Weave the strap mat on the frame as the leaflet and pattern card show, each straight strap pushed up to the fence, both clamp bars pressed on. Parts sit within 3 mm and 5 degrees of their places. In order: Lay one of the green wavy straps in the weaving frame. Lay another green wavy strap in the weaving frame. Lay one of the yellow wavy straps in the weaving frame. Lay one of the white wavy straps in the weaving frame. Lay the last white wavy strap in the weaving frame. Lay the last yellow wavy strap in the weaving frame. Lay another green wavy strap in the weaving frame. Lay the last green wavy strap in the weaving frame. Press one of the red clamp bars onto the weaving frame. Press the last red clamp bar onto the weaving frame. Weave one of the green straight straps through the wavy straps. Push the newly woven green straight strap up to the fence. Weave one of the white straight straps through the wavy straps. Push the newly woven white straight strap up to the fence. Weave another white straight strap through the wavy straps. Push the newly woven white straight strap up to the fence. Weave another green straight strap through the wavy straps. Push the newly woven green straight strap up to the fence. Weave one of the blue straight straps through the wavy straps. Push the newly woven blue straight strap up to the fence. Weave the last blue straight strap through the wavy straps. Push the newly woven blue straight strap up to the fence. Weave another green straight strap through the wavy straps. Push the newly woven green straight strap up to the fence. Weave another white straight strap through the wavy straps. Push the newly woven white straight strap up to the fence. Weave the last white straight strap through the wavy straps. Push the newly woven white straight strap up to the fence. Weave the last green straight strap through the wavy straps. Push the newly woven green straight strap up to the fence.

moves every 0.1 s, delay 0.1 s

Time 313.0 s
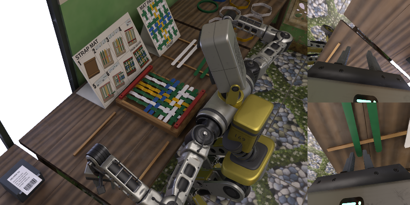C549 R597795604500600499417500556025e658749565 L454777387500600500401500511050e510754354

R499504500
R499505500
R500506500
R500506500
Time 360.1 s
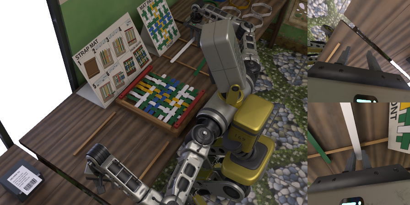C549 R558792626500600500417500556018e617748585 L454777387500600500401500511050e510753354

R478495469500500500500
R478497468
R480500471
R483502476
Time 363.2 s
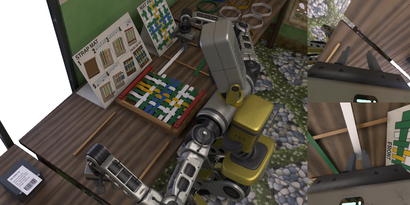C549 R540790600500600500417500555018e610749586 L454777387500600500401500511050e510753354

R498501495
R497501495
R497501495
R497501495
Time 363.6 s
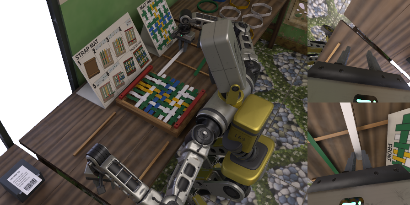C549 R540790599500600500417500556018e610749586 L454777387500600500401500511050e510753354

R497501495e499496500 Le500501500
R497500495
R497500496
hold
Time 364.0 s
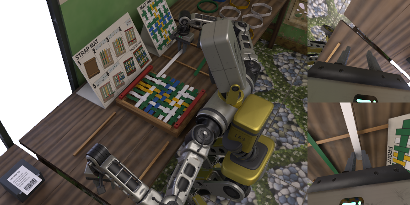C549 R538791596500600500417500556018e609748586 L454777387500600500401500511050e510753354

R500500499
hold
R500500500
hold
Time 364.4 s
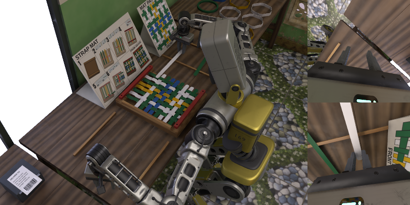C549 R538791596500600500417500556018e609748586 L454777387500600500401500511050e510753354

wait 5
R498500498
R497500496
R496500495
R496500495
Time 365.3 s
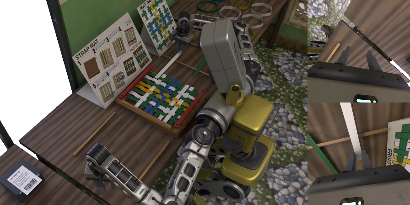C549 R537791595500600500417500556018e608748586 L454777387500600500401500511050e510753354

R496500495
R496499495
R497499495
R497500496
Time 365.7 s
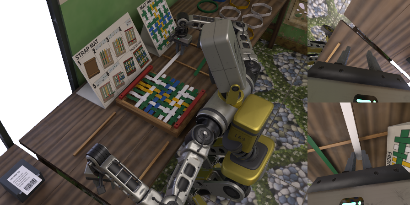C549 R536791593500600500417500555018e607748586 L454777387500600500401500511050e510753354

R497500496
R497500495
R497500495
R497500495
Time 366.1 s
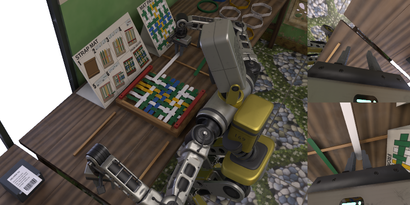C549 R534791591500600500417500556018e606748586 L454777387500600500401500511050e510753354

R497500495
R497500495
R497500496
R497500496
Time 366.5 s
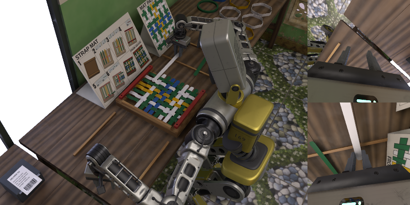C549 R533791588500600500417500555018e604748586 L454777387500600500401500511050e510753354

R497500496
R497500496
R497500496
R497500495
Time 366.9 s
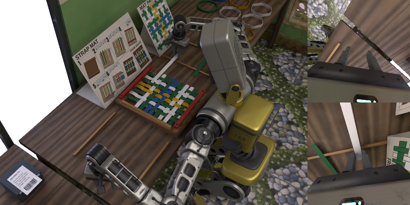C549 R532791587500600500417500555018e603748586 L454777387500600500401500511050e510753354

R497500495
R497500496
R497500496
R496500496
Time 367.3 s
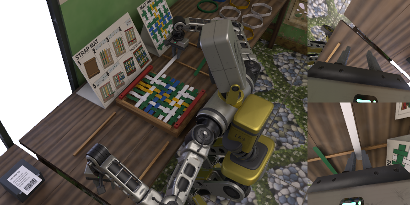C549 R530791585500600500417500555018e602748586 L454777387500600500401500511050e510753354

R496500495
R497501495
R497500495
R497500496
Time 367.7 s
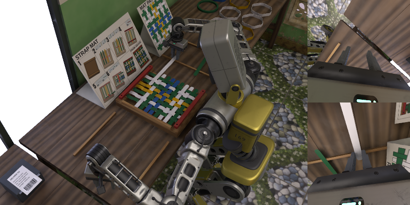C549 R529791583500600500417500556018e600748586 L454777387500600500401500511050e510753354

R497500496
R497500496
R496500495
R496500495
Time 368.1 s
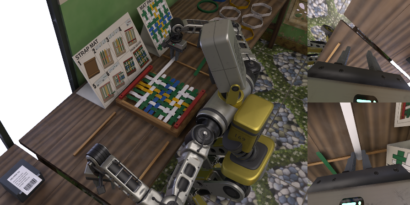C549 R528791581500600500417500556018e599748586 L454777387500600500401500511050e510753354

R497500495
R497500496
R497500496
R497500495500501500500
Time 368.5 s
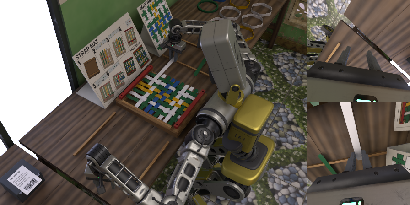C549 R526791579500600500417500555018e597748586 L454777387500600500401500511050e510753354

R497500495
R496500495
R496500495
R497500495
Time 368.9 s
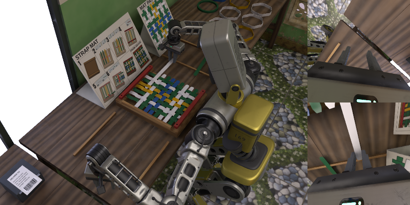C549 R524791577500600500417500556018e595748585 L454777387500600500401500511050e510753354

R497500496
R497500496
R497500495
R497500495
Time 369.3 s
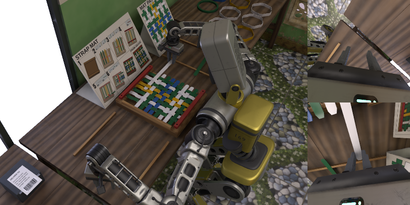C549 R523791575500600500417500556018e594748585 L454777387500600500401500511050e510753354

R497500495
R497501495
R497501495
R496500495
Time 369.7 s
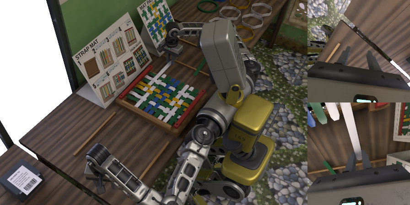C549 R522791573500600500417500556018e592748585 L454777387500600500401500511050e510753354

R496500495
R497500495
R497501495
R497501495
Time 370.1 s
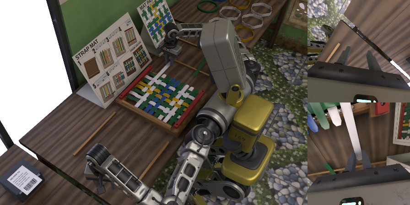C549 R520791570500600500417500556018e590748584 L454777387500600500401500511050e510753354

R497500496
R496500496
R496500495
R497500495
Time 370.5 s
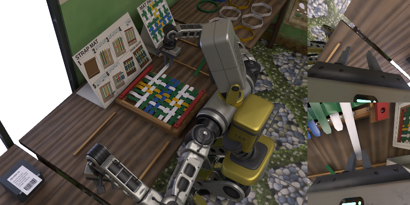C549 R519791568500600500417500556018e589748584 L454777387500600500401500511050e510753354

R497500496
R496500496
R496500495
R497500495
